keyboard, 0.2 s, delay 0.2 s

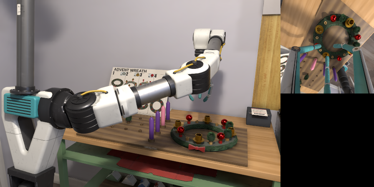R 285 330 1157, 1 100 0, -34 0 -94, 51, tips 0 -32 199, 27 16 199, -27 16 199. Base. Camera 1371, 0 25 97, 100 1 0

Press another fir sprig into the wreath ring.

> a51 f8 w18 q5
